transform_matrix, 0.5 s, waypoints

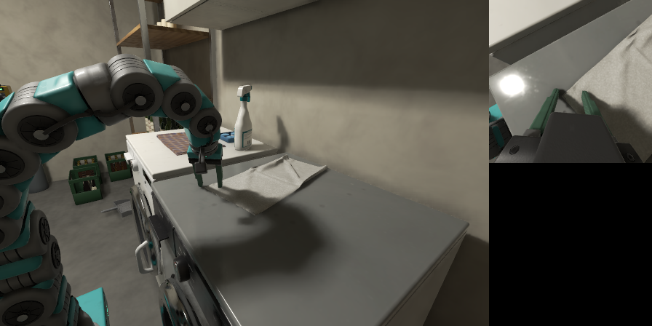R 478 -7 866, 24 35 -91, 81 -59 -2, 45. Camera 233 -537 1155, 53 77 -37, 83 -56 2
matrix: 0.540 0.807 0.238 0.478 0.726 -0.590 0.353 -0.007 0.425 -0.018 -0.905 0.866; gripper: 0.045

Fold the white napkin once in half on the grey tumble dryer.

matrix: 0.547 0.797 0.256 0.481 0.709 -0.603 0.366 -0.005 0.446 -0.019 -0.895 0.891
